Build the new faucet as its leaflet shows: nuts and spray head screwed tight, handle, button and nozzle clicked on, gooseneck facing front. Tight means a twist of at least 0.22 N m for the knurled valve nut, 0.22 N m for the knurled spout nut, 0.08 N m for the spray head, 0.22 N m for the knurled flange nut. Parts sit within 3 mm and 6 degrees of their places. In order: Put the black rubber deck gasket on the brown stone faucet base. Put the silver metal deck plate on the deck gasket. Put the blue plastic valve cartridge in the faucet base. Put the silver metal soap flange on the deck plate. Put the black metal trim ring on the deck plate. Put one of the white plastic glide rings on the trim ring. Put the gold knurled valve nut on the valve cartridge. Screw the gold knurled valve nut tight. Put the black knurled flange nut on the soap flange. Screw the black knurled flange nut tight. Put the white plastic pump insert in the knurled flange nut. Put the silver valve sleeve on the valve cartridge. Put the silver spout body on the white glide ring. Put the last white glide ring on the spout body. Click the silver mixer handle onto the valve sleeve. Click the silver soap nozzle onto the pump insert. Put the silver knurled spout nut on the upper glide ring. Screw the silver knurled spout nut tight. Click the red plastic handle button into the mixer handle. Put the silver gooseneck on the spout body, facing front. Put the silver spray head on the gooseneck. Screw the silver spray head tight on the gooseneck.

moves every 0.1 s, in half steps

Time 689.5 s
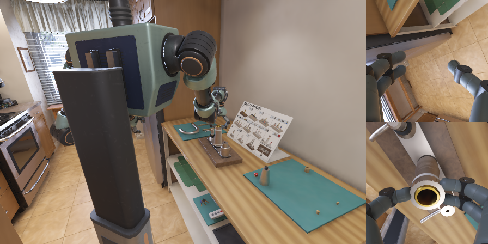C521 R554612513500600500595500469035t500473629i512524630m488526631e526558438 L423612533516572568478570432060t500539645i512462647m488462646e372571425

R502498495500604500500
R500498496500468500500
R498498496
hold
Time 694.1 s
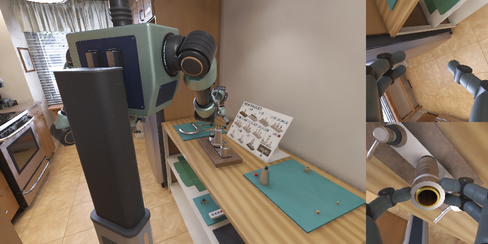C521 R554612513500600500588500452037t500472629i512524631m488528631e525558438 L423612533516572568478570432060t500539645i512462647m488462646e371571425

Rt500496501i500504500m500504500
Rt500493502i500509501m500505502
Rt500495501m500504501
Ri500505501
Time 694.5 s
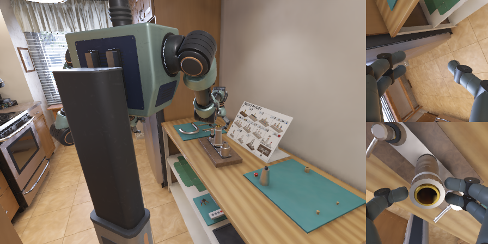C521 R553612513500600500588500452049t500466631i512532631m488532632e525558438 L423612533516572568478570432060t500539645i512462647m488462646e371571425

Rt500500499
Rt500501500
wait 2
R499478498500496500500
R500458496500490500500i500499500m500499500
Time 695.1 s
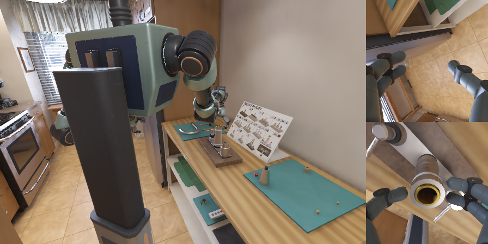C521 R553611513500600500588500453050t500466631i512533632m488533632e525558438 L423612533516572568478570432060t500539645i512462647m488462646e372571425

R510452487502486499500t500500499i500499499m500499499
R522462469500482500500t500501499i500499500m500499500
R542480450501478502500t500503500i500498500m500498500
R556498436501474502500t500503499i500497499m500497499
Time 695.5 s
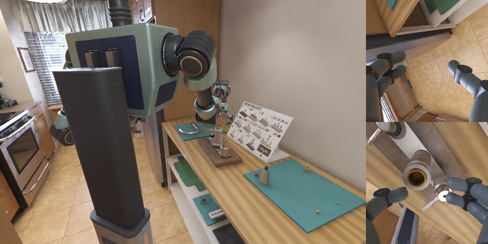C521 R558603508500600501594501465048t500467630i512532631m488532632e528560435 L423612533516572568478570432060t500539645i512462647m488462646e372571425

R561512432498474501500t500503500
R561512432498476501500t500501499
R557512433500476500500t500501500i500498500m500498500
R557512433500476500500t500502500i500497500m500497500
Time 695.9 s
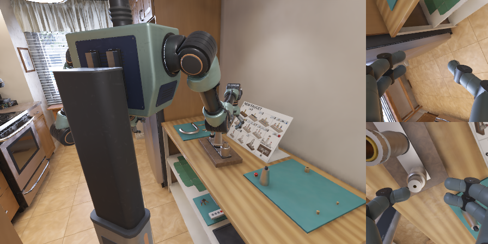C521 R570606494499600500598501482043t500470629i512530630m488530631e537565423 L423612533516572568478570432060t500539645i512462647m488462646e371571425

R549518430500476500500t500504499i500499499m500498499
R543524426500476500500t500503500i500497500m500497500
R535530423500474500500t500503499i500498499m500497499
R531534422500474500500t500501500i500497500m500497500
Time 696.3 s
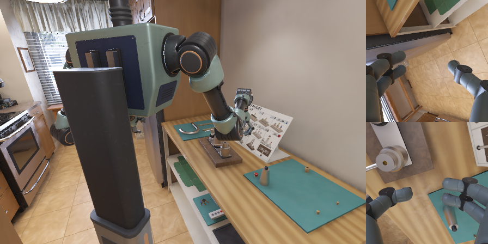C521 R580611479499600500600501500037t500473629i512527630m488526630e545568409 L423612533516572568478570432060t500539645i512462647m488462646e371571425

R527536424500476500500
R526538422500476500500t500505498i500496499m500496498
R525540425500476500500t500499500i500500501m500499500
R525542425500476500500t500503499i500497499m500497499
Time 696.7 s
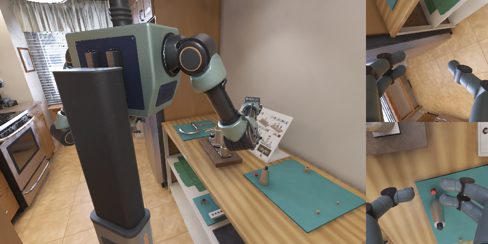C521 R585620463499600500598501518031t500476628i512524630m488523629e550568392 L423611533516572568478570432060t500539645i512462647m488462646e372571425

R526542427500476500500t500500501i500498501m500499501
R526544431500478500500t500502500i500498500m500498500
R519554436500484500500t500507498i500494499m500494499
R513562447500488500500t500501500i500499500m500499500
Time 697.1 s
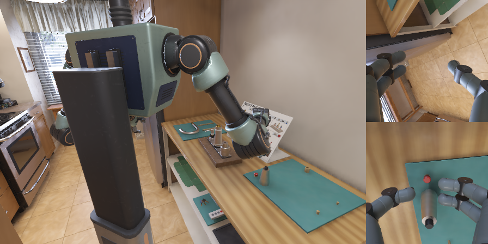C521 R590628450499600500595501532029t500476629i512522630m488522630e554566378 L423611533516572568478570432060t500539645i512462647m488462646e372571425

R507566465t500504499i500496499m500496499
R503560481500496500500t500497502i500502501m500503501
R500546494
R498534496
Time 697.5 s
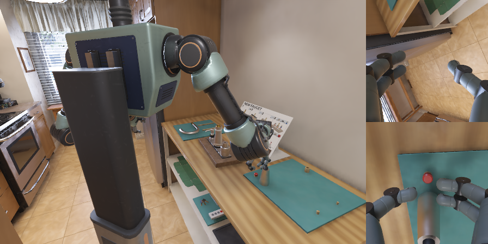C521 R592642444499600500593501537025t500478629i512520630m488521630e552567378 L423612533516572568478570432060t500539645i512462647m488462646e372571425

R499518498
hold
hold
hold
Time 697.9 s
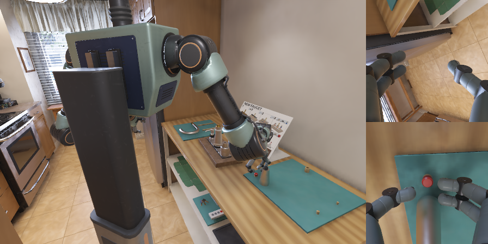C521 R592645444499600500593501537028t500477629i512521630m488522630e551568378 L423611533516572568478570432060t500539645i512462647m488462646e372571425

R497498499
hold
R496498502
R496498502
hold
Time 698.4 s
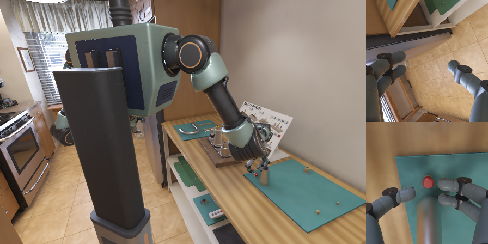C521 R591645444499600500593501537028t500477629i512521630m488522630e551568378 L423612533516572568478570432060t500539645i512462647m488462646e372571425

hold
R497502499
R497506499501500497500
R499510498
R499512498
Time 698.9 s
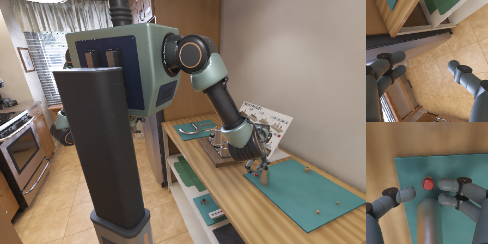C521 R591646444500600500593500537028t500477629i512521630m488522630e550568379 L423611533516572568478570432060t500539645i512462647m488462646e372571425

R499516498
R499516498
R499514498
R497514499
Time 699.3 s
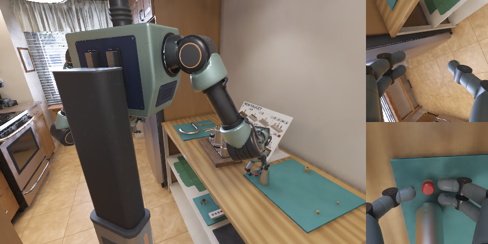C521 R591650444500600500593500537028t500477629i512521630m488522630e549569380 L423612533516572568478570432060t500539645i512462647m488462646e372571425

R499514498
R499512498
R499508498
R499504498500502500500
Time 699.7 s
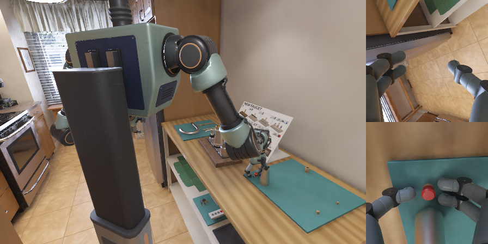C521 R591653444500600500593500537028t500477629i512521630m488522630e549569382 L423611533516572568478570432060t500539645i512462647m488462646e372571425

hold
R499500498
hold
hold
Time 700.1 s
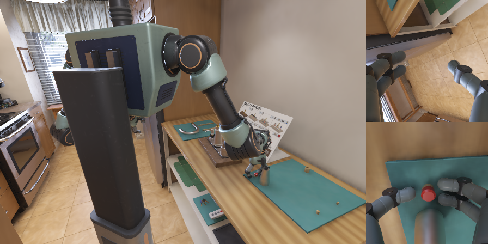C521 R591653444500600500593500536028t500477629i512521630m488522630e548569382 L423611533516572568478570432060t500539645i512462647m488462646e372571425

R499494498t500501500i500499500m500499500
hold
R499494498
hold
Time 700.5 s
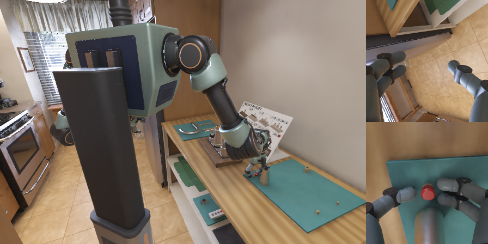C521 R591653444500600500593500536026t500478629i512521630m488521630e549569381 L423612533516572568478570432060t500539645i512462647m488462646e372571425

hold
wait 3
R498498496
hold
hold
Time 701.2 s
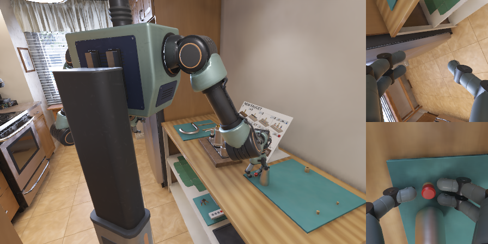C521 R591653444500600500593500536026t500478629i512521630m488521630e549569381 L423611533516572568478570432060t500539645i512462647m488462646e372571425

hold
Rt500505500i500495500m500496500
hold
Rm500496500
Rt500503500i500495500m500496500
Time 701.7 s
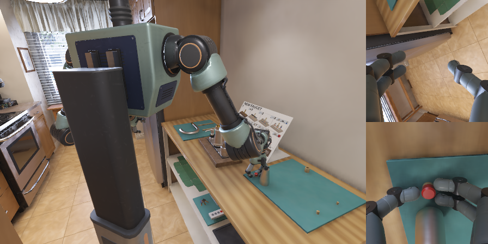C521 R591653444500600500593500536017t500482629i512516630m488517630e549569381 L423612533516572568478570432060t500539645i512462647m488462646e372571425

Ri500495500m500496500
Rt500503500m500496500
Rt500503500i500495500m500496500
Rt500501500i500501500m500496501
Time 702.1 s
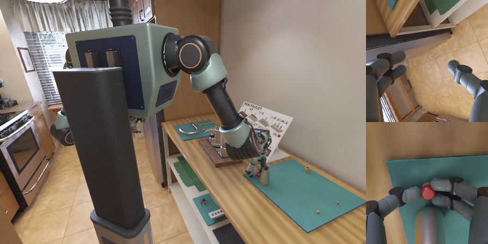C521 R591653444500600500593500536012t500485630i512513631m488513630e549569381 L423612533516572568478570432060t500539645i512462647m488462646e372571425

Rt500498500m500496501
Rm500495500
Rt500502499i500497499m500500499
Rt500504498m500499498
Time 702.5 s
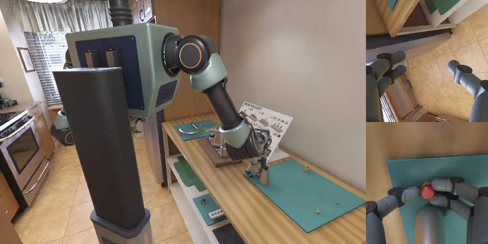C521 R592653444500600500593500536011t500484630i512513631m488510631e549569381 L423611533516572568478570432060t500539645i512462647m488462646e372571425

Ri500496498
Ri500497499
Ri500496499
Rm500499500
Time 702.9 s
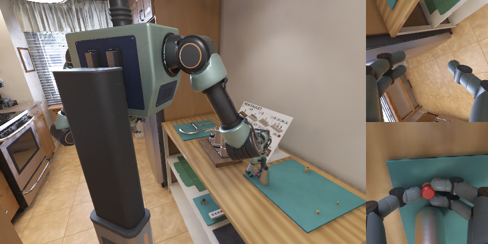C521 R591653444500600500593500536010t500485629i512513631m488511630e549569381 L423612533516572568478570432060t500539645i512462647m488462646e372571425

R499496498
R497492499i500496498
R497488499
R499486498
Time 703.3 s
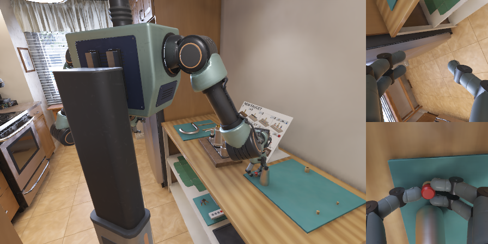C521 R591651444500600500593500536009t500485629i512512631m488511630e549569381 L423612533516572568478570432060t500539645i512462647m488462646e372571425

R499486498
R499486498
R499486498
R500486500
